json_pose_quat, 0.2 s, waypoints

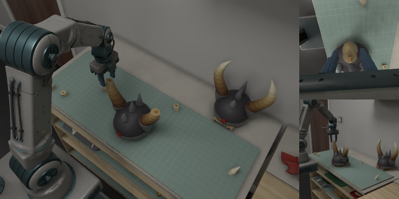R 474 98 250, 1 0 -100, 100 -1 1, 48. Base. Camera 9 -441 1042, 49 34 -80, 59 -80 2
{"arm": {"position": [0.474, 0.098, 0.250], "rotation": [0.005, 0.710, 0.704, 0.002], "gripper": 0.048}, "base": [0.000, 0.000, 0.000]}

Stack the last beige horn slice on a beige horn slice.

{"arm": {"position": [0.466, 0.136, 0.265], "rotation": [0.005, 0.719, 0.695, 0.002]}}
